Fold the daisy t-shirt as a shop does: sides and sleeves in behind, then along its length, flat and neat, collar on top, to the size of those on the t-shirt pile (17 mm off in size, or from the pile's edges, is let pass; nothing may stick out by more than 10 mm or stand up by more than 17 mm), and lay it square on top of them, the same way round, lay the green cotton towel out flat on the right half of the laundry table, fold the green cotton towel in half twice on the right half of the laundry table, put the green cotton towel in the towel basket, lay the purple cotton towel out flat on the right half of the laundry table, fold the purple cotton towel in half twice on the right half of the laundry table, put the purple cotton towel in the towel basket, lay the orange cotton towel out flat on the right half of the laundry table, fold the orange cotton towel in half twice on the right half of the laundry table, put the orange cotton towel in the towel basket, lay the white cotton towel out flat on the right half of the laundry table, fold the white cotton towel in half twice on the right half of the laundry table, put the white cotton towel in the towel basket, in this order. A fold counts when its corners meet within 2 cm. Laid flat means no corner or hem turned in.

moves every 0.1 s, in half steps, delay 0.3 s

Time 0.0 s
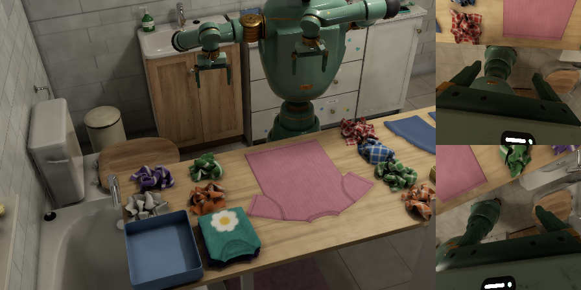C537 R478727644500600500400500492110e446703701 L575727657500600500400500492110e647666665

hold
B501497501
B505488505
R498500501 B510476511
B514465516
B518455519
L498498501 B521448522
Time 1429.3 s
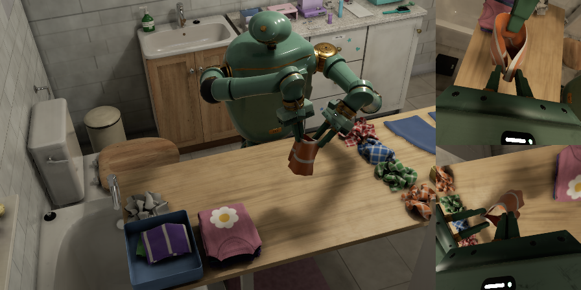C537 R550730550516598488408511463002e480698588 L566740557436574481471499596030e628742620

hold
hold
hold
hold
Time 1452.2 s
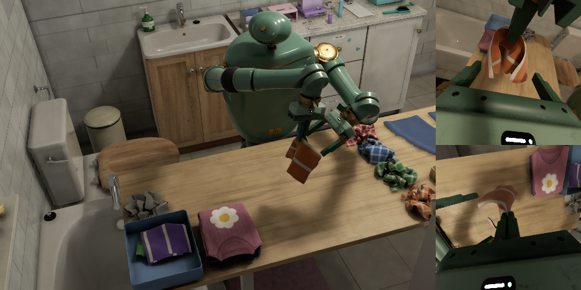C537 R550730550482597484407478471002e498692593 L563739556417550475471499596110e626757623

hold
hold
hold
hold
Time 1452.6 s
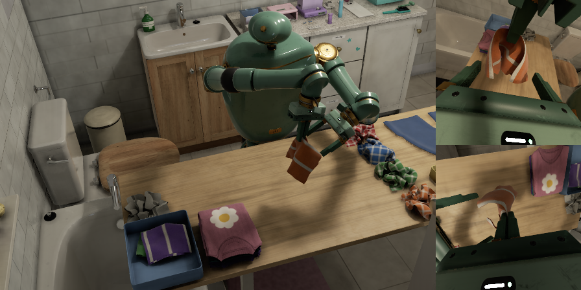C537 R550730550482597484407478471002e498692593 L563739556417550475471499596110e626757623

hold
hold
R499498502499500502500
hold
R501498502499500504500
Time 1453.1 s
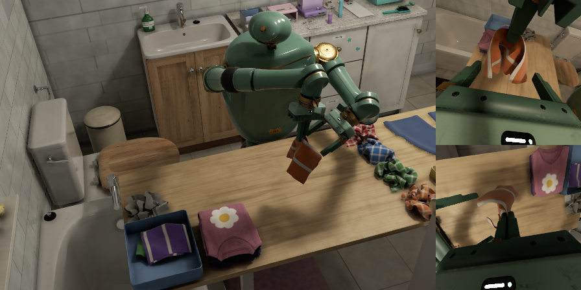C537 R550730550482597484407478471002e498692593 L563739556417550475471499596110e626757623

hold
R499498502499502504500
hold
R499498502499500502500
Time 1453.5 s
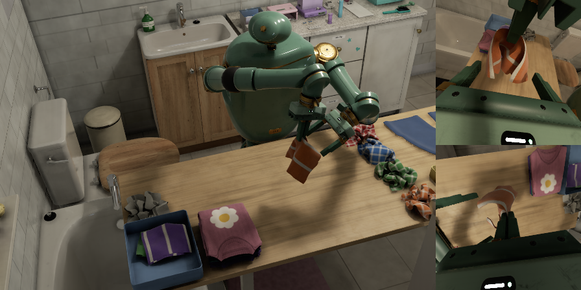C537 R550730550480597484407476471002e499692593 L563739556417550475471499596110e626757623

hold
hold
hold
hold
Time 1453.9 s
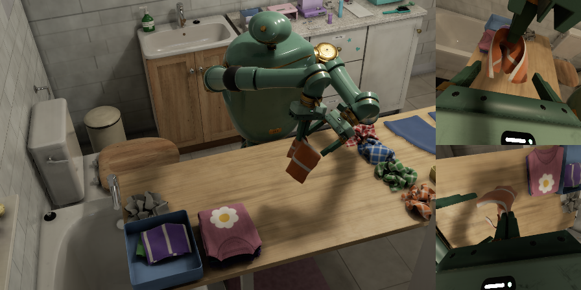C537 R550730550478596483408474472002e500692594 L563739556417550475471499596110e626757623

hold
hold
hold
hold
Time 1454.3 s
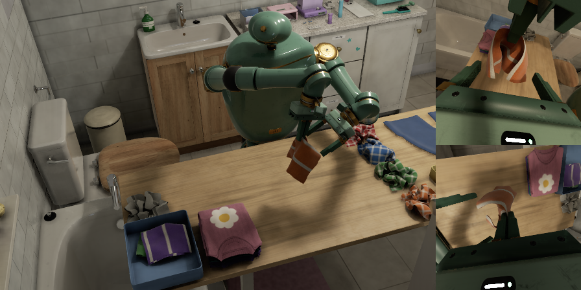C537 R550730550478596483408474472002e500692594 L563739556417550475471499596110e626757623

hold
hold
hold
hold
hold
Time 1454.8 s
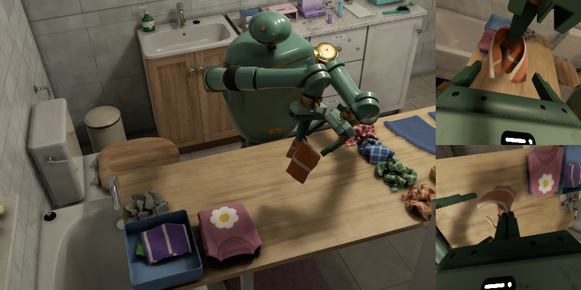C537 R550730550478596483408474472002e500692594 L563739556417550475471499596110e626757623

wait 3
L498500501
L494502500501500502500
L489502497499500504500
L484504496497500505500e481516499
L480508495498500507500
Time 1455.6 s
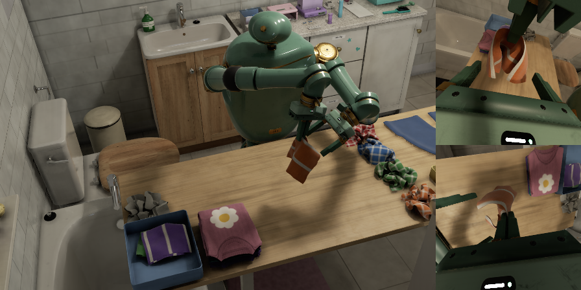C537 R550730550478596483408474472002e500692594 L563739556417550475471500596110e626757623

L476508494498500507500
L476510494498500507500
L476508496496500509500
L476508496496500509500
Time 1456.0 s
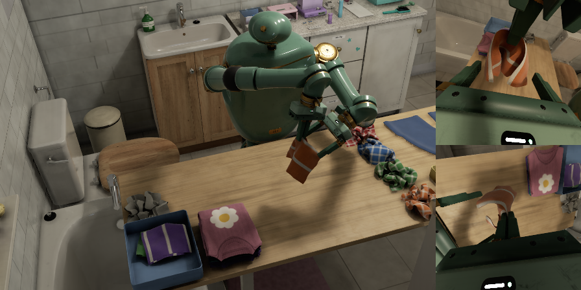C537 R550730550478596483408474472002e500692594 L560741555415546475472499596110e623760623

L481504497
L487500497499500502500
hold
L499500502
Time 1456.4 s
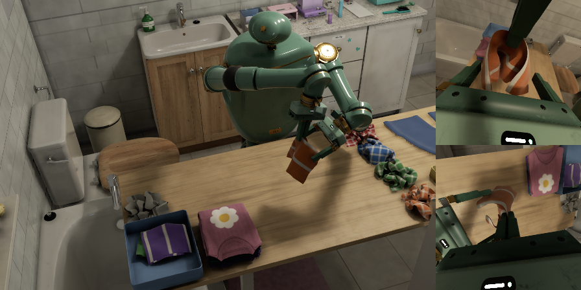C537 R550730550478596483408474472002e500692594 L555743553412541475472499596110e618764623

hold
hold
hold
L502498499501500502496
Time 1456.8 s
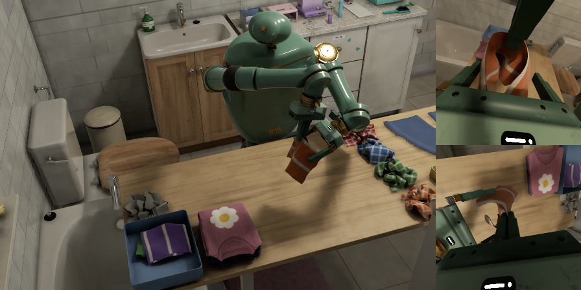C537 R550730550478596483408474472002e500692594 L553743553412540474472500596110e617764623

L505498496
L507500494500500500496
L507500494
L507498494500500500496
